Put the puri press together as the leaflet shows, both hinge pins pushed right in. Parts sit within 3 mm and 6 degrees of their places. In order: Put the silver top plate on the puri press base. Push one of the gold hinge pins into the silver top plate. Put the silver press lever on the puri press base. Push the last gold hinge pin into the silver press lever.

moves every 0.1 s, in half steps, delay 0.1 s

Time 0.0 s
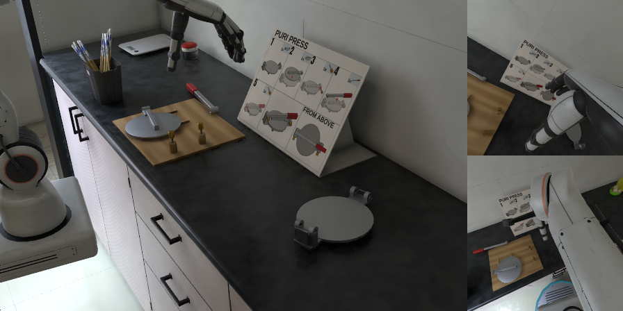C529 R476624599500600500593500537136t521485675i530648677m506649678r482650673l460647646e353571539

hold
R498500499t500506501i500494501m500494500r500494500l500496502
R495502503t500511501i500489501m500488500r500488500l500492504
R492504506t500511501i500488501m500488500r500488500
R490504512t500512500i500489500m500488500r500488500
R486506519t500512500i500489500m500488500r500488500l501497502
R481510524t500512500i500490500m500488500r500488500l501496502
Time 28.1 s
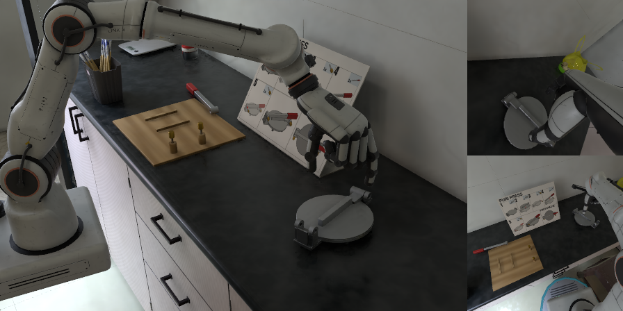C529 R548664526496600494588501452069t521503677i521626678m509562606r486557594l470555584e417578536

R466500567489484509500t500510500i500489500
R461500570489484509500t500509500i500489500
R459502569487484511500t500509500i500489500
R458502567487484511500t500509500i500488500
R456502566487482511500t500509500i500487500
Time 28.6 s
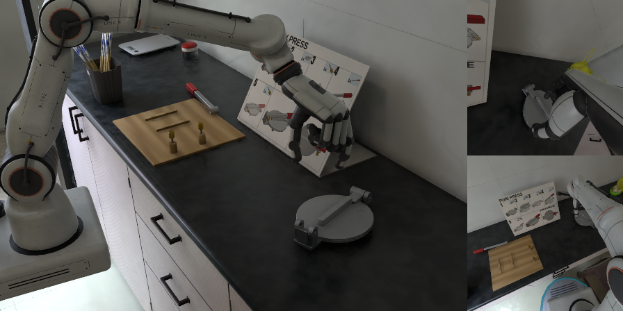C529 R538665544489598481594504465046t521518677i522609678m509562606r486557594l470555584e413577541

R454500566487482509500t500510500i500488500
R453500561485482508500t500510500i500494500
R450498558485482508500t500511500i499496500
R448498558485482508500t500502499i500495499
R446496557485482508500t501509498i501487497m500500497r500500497l500501498
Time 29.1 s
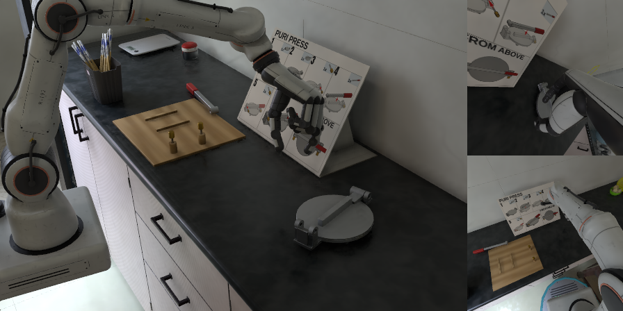C529 R525665561487593465598506481025t521533677i521597679m509562605r486557594l470555584e407575546

R445496555484484506500t500504500i500499500m500501500r500500499l500501500
R445494555484484506500t500507499i500496499m500500499r500500499l500500499
R443496552482482505500t500498501i499506501m500500502r500500501l500499501
R444494549482482505500t500499500r500500501
R443494546482482503500
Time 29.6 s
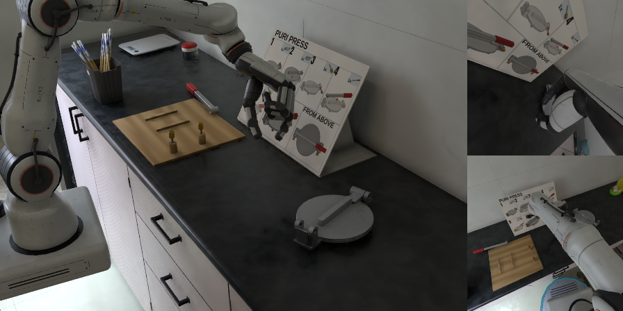C529 R511664576491585447600508497017t522538676i522592677m509562605r486557593l469555584e401574549

R443492546482482503500
R440494543483482501500
R440492541484482499500
R439492539482482499500
R441494539482482499500
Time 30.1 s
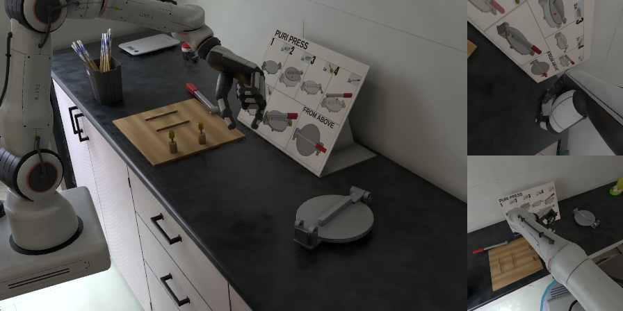C529 R495661588503574433599509514019t522537676i522594678m509562606r486557594l469555584e394572551

R441494539482480497500
R442494535482480497500
R441494533483480495500
R441494533483480493500m499500500
R439494530483480493500
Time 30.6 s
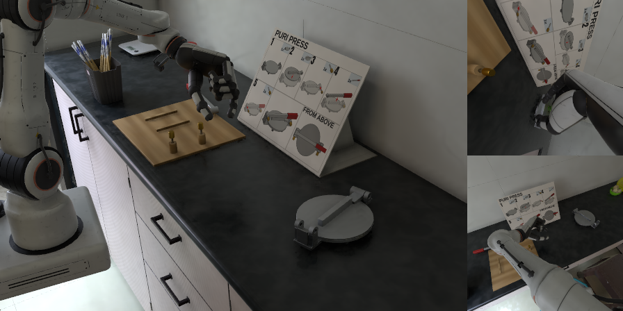C529 R480659598521561423594507532019t522537676i522594678m509562606r486557594l469555584e388572551

R442496529485480494500
R442500527486480492500i500501500
R443502523484480489500
R444506521485480487500
R445510524487480488500
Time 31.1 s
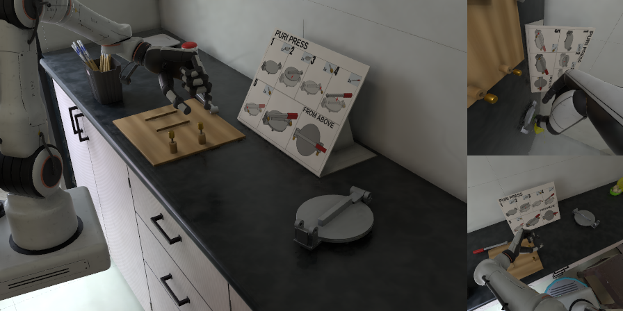C529 R465658607543546422586504550020t522538676i522595678m508562606r486557594l469555584e383571551

R445516524487480488500i501500500m499500500
R446522520487480488500
R451530517489480488500
R458534515491484489500m499500500
R468540510491488489500
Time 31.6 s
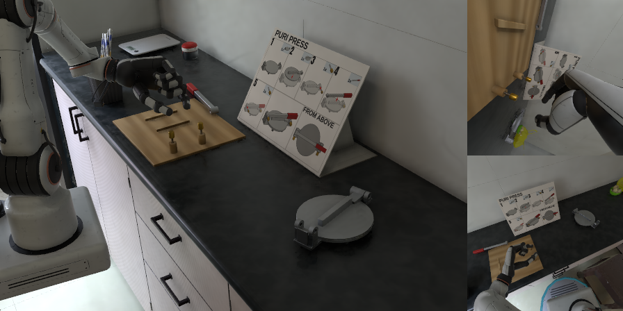C529 R451663614564530429574500567019t522538676i524595678m507562606r486557594l469555584e380573557

R476542505492490491500
R485538502495492494500
R490530499497496497500i501501500
R494522498498498499500
R496514499498498499500
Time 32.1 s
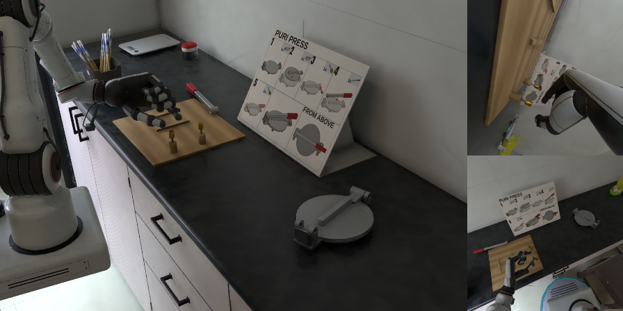C529 R446672616571521433569499572020t522538676i525595678m507562606r486557594l469555584e378576566

Ri501500500
R501500498
hold
hold
Ri499500500
R501500498
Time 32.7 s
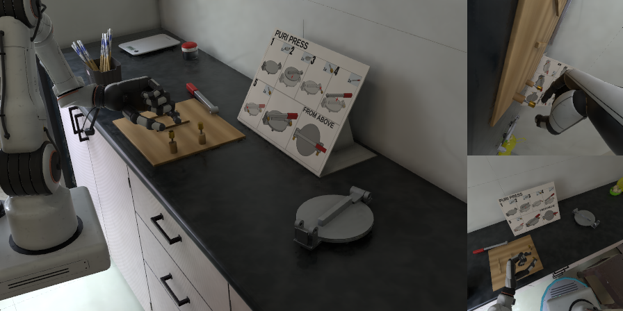C529 R445674616571520433568500573020t522538676i525595678m507562606r486557594l469555584e378576567

R503500497
hold
R501500496
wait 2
R501502498t500502500i498501500
R501506498t500504500i498498500
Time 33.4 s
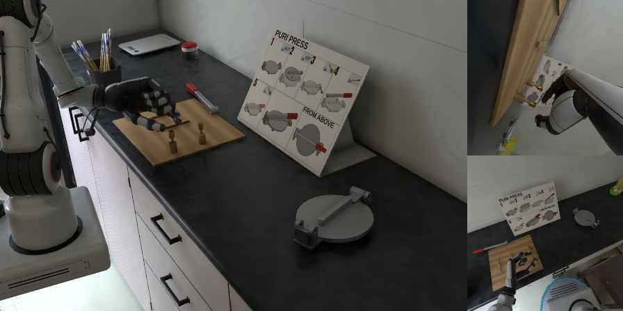C529 R446674615572520433568500573020t522538676i525595678m507562606r486557594l469555584e378576567

R502510499
R502512499t500503500
R501514498t500502500i500497500
R501516498i500497500
R501516498i500496500m499500500
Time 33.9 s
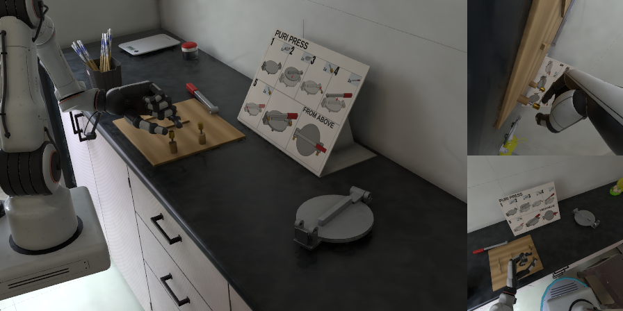C529 R446678615572520433568500573014t522542676i524593678m507562605r486557594l469555584e378577570

R501514498t499499500i500501499
R501510498t500505499i501495498m499500499r500500499l501501499
R502506499t499500500i501499500m499500500r500500501l501500500
Rt500500501i500501501r500500501
R501500498i500501501
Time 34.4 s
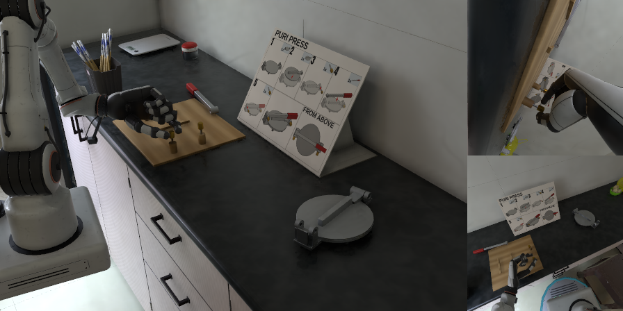C529 R446681615571520433568500573012t521543677i526591678m505561605r486557594l470555584e378579572

Rt501500500i500502500m499500501r500500499
Rt501510498i502493498m499500498r500500497l500501498
Rt500504500i501500500m499501500r500500499l500501500
R499500498t499503500i500500501r500500501l500500501
Rt499496501m499500502
Ri500499500m499500501
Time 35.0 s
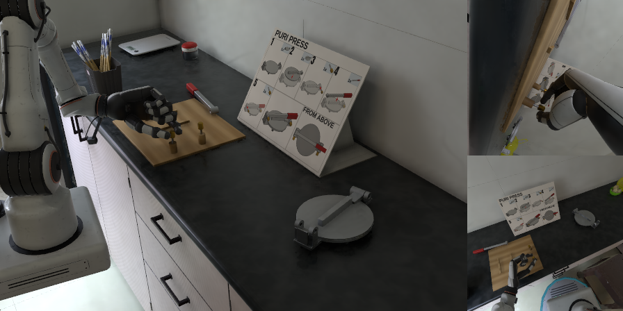C529 R446681615572520433568500573008t521547676i527591679m504562605r486557594l469555585e378579572

Ri500497499
Ri500497500m499500500
Ri500499500m499500500
Ri501499500m498500500
Ri501496500
Ri501498500
Ri501497500m498501501
